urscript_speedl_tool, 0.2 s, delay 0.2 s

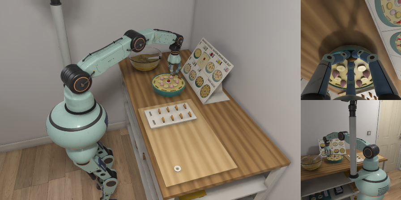R 163 856 1357, -1 100 -3, 62 -1 -79, 7, tips 0 -10 146, 9 5 146, -12 7 147. Base. Camera 921, 0 63 77, 100 0 0

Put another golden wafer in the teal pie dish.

speedl(in_tool([0.000, 0.000, 0.000, 0.00, 0.00, 0.00]), a=5)
rq_move(227)
set_thumb([0.000, -0.009, 0.001])
set_index([0.006, 0.004, 0.001])
set_middle([-0.007, 0.006, 0.001])
set_base([0.000, 0.000, 0.00])
